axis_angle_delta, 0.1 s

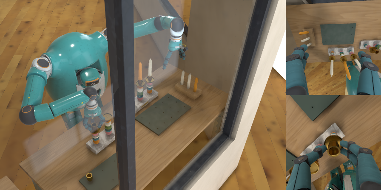R 371 -155 173, 0 -1 -100, -53 -85 0, 34, tips 0 -26 145, 12 25 146, -12 25 147. L 445 367 394, 0 0 -100, 0 -100 0, 126, tips 0 75 145, 12 -74 147, -12 -74 147. Base. Camera 1395 -740 1432, -55 50 -67, 67 74 1

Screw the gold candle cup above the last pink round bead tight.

right position: 0.0 0.0 0.0; rotation: 0.23 -0.27 0.93 0.1; gripper: 3.2; thumb: 0.0 0.3 0.0; index: 0.0 -0.3 0.0; middle: 0.0 -0.2 0.0
left position: 0.0 0.0 0.0
base: 0.0 0.0 0.0
